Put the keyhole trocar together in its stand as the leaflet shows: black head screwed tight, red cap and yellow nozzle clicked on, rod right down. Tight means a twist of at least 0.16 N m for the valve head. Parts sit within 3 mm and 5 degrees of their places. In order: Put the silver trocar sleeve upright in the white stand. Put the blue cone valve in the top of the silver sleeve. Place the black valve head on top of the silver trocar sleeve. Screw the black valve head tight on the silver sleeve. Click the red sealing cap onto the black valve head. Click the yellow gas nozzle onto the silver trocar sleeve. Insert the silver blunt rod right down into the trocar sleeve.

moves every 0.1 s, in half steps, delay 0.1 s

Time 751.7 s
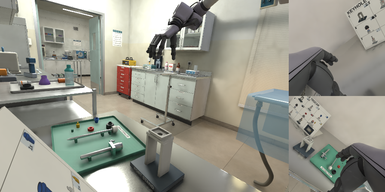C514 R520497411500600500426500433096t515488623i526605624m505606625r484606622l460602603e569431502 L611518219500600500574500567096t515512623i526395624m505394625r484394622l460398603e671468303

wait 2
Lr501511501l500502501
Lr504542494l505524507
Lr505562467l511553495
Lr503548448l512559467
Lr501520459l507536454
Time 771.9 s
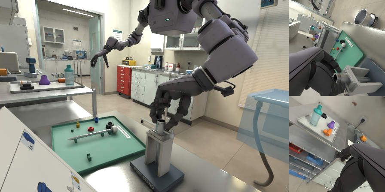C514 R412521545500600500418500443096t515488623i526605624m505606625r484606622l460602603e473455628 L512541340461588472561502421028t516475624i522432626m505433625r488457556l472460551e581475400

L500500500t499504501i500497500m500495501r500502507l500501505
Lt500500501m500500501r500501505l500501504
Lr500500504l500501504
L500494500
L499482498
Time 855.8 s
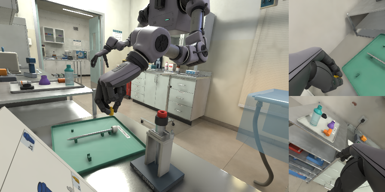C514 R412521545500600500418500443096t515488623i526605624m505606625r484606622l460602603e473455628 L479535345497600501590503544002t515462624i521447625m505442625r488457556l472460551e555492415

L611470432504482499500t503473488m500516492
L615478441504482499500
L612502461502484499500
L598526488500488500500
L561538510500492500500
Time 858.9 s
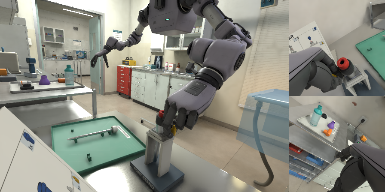C514 R412521545500600500418500443096t515488623i526605624m505606625r484606622l460602603e473455628 L517542333487599510578504562000t514460624i520453622m505440625r488457556l472460551e589479407

L497482499484500491500
L496478501472500487500t500500499i500498500
L498472501479498490500t499501499i500498500m500500499
L499464498t500503499i500496500m500498499
L500454494498500501500t500507500i501488501m500494499r500501503l500501502
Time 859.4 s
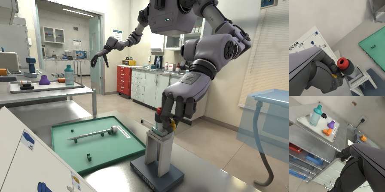C514 R412521545500600500418500443096t515488623i526605624m505606625r484606622l460602603e473455628 L517538332495600497578506562002t515462623i521452623m505437626r488457556l472460551e592480409

L499454498t500508501i501484502m500494500r500501505l500502505
L501474502i501489502m500497500r500501505l501502505
Lm500501501r500501505l500501505
Li500499501m500503500r500501504
Lt500501500i500499501m500503500r500501504l500500502
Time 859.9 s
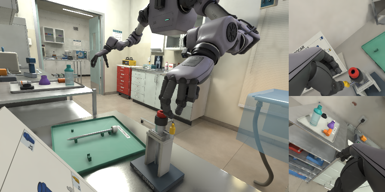C514 R412521545500600500418500443096t515488623i526605624m505606625r484606622l460602603e473455628 L517529332494600496578507562021t515470624i522436625m505432625r488459562l473462557e596475406

L500502500
L501514502l500500501
L499526504m500501500
L499528503
L500526500
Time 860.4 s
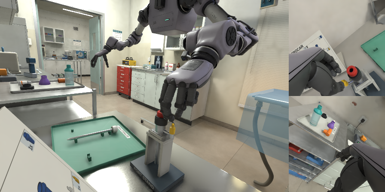C514 R412521545500600500418500443096t515488623i526605624m505606625r484606622l460602603e473455628 L517532332494600496578507562021t515471624i522435626m505435625r489460566l473462559e595477407

L500518500
L501514502
hold
hold
hold
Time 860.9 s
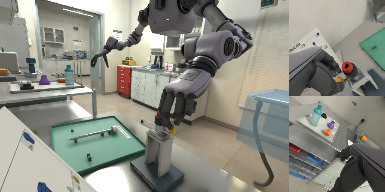C514 R412521545500600500418500443096t515488623i526605624m505606625r484606622l460602603e473455628 L517537332494600496578507562021t515471624i522435626m505435625r489460566l473462559e593479409

Lt500498500i500504500m500503500
Lt500496500i499506500m500505500
Li499506500m500505500
Lt500497501i499506500m500505500
Lt500497501i499506500m500505500
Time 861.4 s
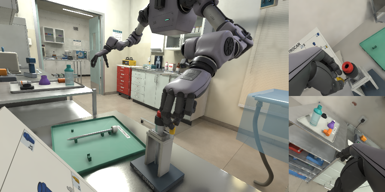C514 R412521545500600500418500443096t515488623i526605624m505606625r484606622l460602603e473455628 L517537332494600496578507562011t515467624i521441626m505440625r489460566l473462559e593479409

Lt500496500i499507500m500505500
Lt500494500m500505500
Lt500494500i500504499m500506500
L502504499503500501500t500494500i500502499m500502500
L506510498508500505500t501496498i500503499m500502498
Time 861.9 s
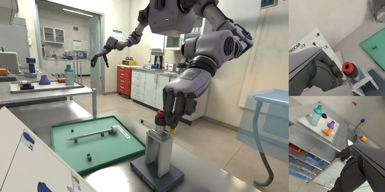C514 R412521545500600500418500443096t515488623i526605624m505606625r484606622l460602603e473455628 L517537332494600497578507562000t515462625i521449625m505446627r489460566l473462559e593479409

L506514500512500509500t501492497i500505499m500504497r500500498l500500498
L505518502511500507500r500500497
L505524509508500504500r500500497l500500497
L505532515i500502499r500500497
L505534519r500500497l500500498
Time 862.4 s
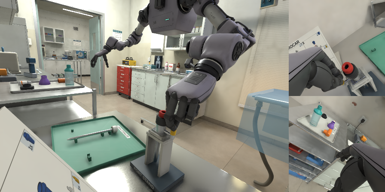C514 R412521544500600500418500443096t515488623i526605624m505606625r484606622l460602603e473455628 L517538331488599502578508562000t515462625i520454624m505446624r489460563l473462557e593478407

hold
L506528517t501492497r500499498l500499498
L506516511
L505506507501500496500
L498498507491500488500r500499499l500499499
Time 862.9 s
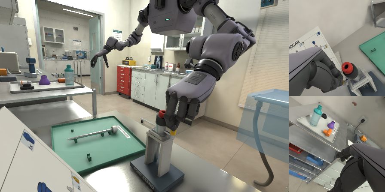C514 R412521545500600500418500443096t515488623i526605624m505606625r484606622l460602603e473456628 L517537331489599502578508562000t514463624i520455624m505446625r488459559l473461554e593478407

L496496508490500489500
L498498505493500494500
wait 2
Lt502490498
Lt501495499m500502499
Lt500500499m500501500
Lt500501499i500499500m500499500
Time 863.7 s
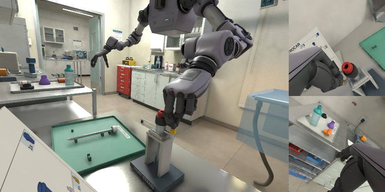C514 R412521545500600500418500443096t515488623i526605624m505606625r484606622l460602603e473455628 L517537332495600496578506562000t513463625i520455624m505446625r488458559l472460553e592479409

Li500498501
Lt501500500m500498500
Lt501500500i500496501
Lt501504500i501492502m500495500
Lt501507500i501486502m500490500r500501504l500501503
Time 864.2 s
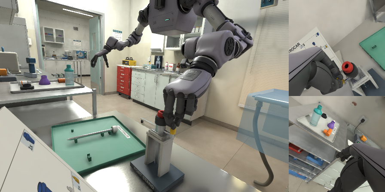C514 R412521545500600500418500443096t515488623i526605624m505606625r484606622l460602603e473455628 L517537332495600496578506562001t513466624i520454624m505444625r488458559l472460553e592479409

Lt501507500i502480502m500491500r500501505l500501504
Lt501504500i502482500m500495500r500501505l500501504
Lt501500500i501492499m500499500r500501503l500501503
Li500499499r500501502l500501502
L498494501
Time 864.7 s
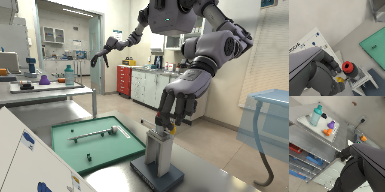C514 R412521545500600500418500443096t515488623i526605624m505606625r484606622l460602603e473455628 L517537332495600496578506562024t515473624i522433626m505435625r489459564l473462558e592479409

L498482501r500500501l500500501
L500472500i500501500
L500464500
L500468500
L500484500
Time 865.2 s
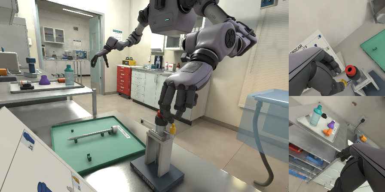C514 R412521545500600500418500443096t515488623i526605624m505606625r484606622l460602603e473455628 L517531332495600496578507562022t515472624i522435625m505435625r489460566l473462559e595476407

hold
hold
L500500500
L498496501t500502500i500498500m500498500
L491478512495510498500t500505500i501494500m500495500
